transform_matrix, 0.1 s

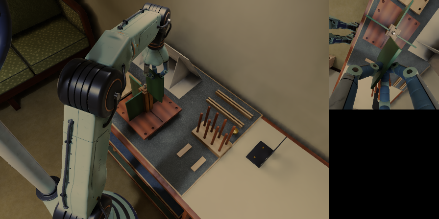R 466 231 1179, -3 2 -100, 100 1 -3, 1, tips 0 -10 146, 4 5 144, -6 6 143. Base. Camera 62 -248 1876, 38 40 -83, 73 -69 0
matrix: -0.008 1.000 -0.029 0.466 1.000 0.009 0.020 0.231 0.020 -0.029 -0.999 1.179; gripper: 0.001; thumb: 0.000 -0.010 0.146; index: 0.004 0.005 0.144; middle: -0.006 0.006 0.143
base: 0.000 0.000 0.000

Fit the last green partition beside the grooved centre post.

matrix: -0.008 1.000 -0.028 0.465 1.000 0.009 0.022 0.230 0.022 -0.028 -0.999 1.180; gripper: 0.026; thumb: 0.000 0.015 0.129; index: -0.023 -0.013 0.119; middle: 0.018 -0.011 0.122
